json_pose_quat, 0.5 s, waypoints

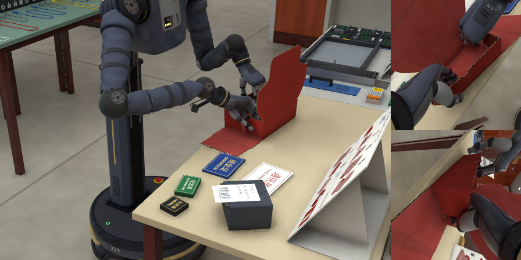R 503 -87 833, 74 -9 -67, 9 100 -3, 0, tips 16 38 124, 21 51 126, 4 50 123, -12 48 120, -28 49 109. L 416 77 846, 3 0 -100, -93 36 -3, 32, tips 15 -23 124, 21 -70 126, 4 -70 126, -13 -71 122, -27 -73 109. Base. Camera 1098 -1535 1624, -44 77 -46, 87 50 1
{"right": {"position": [0.503, -0.087, 0.833], "rotation": [0.408, 0.036, 0.912, -0.033], "gripper": 0.000, "thumb": [0.016, 0.038, 0.124], "index": [0.021, 0.051, 0.126], "middle": [0.004, 0.050, 0.123], "ring": [-0.012, 0.048, 0.120], "little": [-0.028, 0.049, 0.109]}, "left": {"position": [0.416, 0.077, 0.846], "rotation": [0.013, -0.567, 0.823, -0.011], "gripper": 0.032, "thumb": [0.015, -0.023, 0.124], "index": [0.021, -0.070, 0.126], "middle": [0.004, -0.070, 0.126], "ring": [-0.013, -0.071, 0.122], "little": [-0.027, -0.073, 0.109]}, "base": [0.000, 0.000, 0.000]}

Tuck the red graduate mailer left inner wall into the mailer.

{"right": {"position": [0.504, -0.088, 0.830], "rotation": [0.406, 0.035, 0.912, -0.034], "gripper": 0.007, "thumb": [0.015, 0.032, 0.124], "index": [0.021, 0.057, 0.126], "middle": [0.004, 0.055, 0.123], "ring": [-0.012, 0.054, 0.120], "little": [-0.029, 0.055, 0.109]}, "left": {"gripper": 0.014, "thumb": [0.015, -0.031, 0.124], "index": [0.021, -0.059, 0.125], "middle": [0.004, -0.060, 0.125], "ring": [-0.013, -0.061, 0.122], "little": [-0.027, -0.063, 0.109]}}
